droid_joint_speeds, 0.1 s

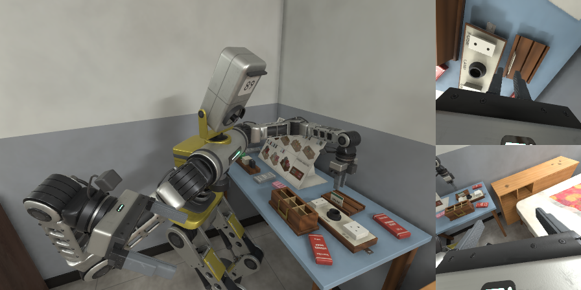R joints 135 133 -64 121 -51 100 -22, 179 -434 339, 80 38 -46, 46 -88 6, 110. L joints 89 48 -83 93 89 -96 11, 481 238 118, 0 0 -100, 56 83 0, 23. Torso joints 327. Base. Camera 382 -630 628, -44 81 -38, 89 46 -5

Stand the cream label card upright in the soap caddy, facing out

[0.00, 0.00, 0.00, 0.00, 0.00, 0.00, 0.00, 0.00, -0.09, 0.02, -0.03, -0.04, -0.09, 0.11, -0.22, 0.79, 0.000, 0.000, 0.000, 0.00]
